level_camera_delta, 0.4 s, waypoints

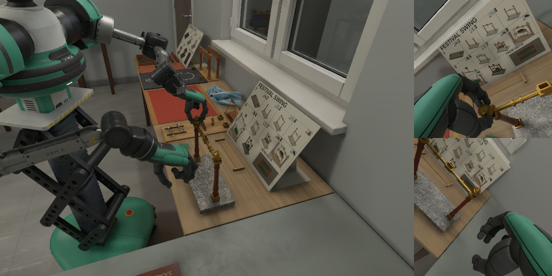R -73 451 449, 9 99 -6, 87 -5 49, 29, tips 16 26 123, 23 69 124, 6 70 124, -10 40 65, -21 39 59. L -34 472 789, 2 100 3, -88 3 -47, 17, tips 15 -30 124, 24 -60 125, 6 -63 125, -10 -43 56, -22 -42 51. Base. Camera 697, 1 58 82, 100 -1 0

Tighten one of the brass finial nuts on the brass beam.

R568472588507451506509t499495501i500504501m500503501r500500502l500500500 L500500500500500500485t500491498i499504499m500505498r500500500l500500500 B500500500
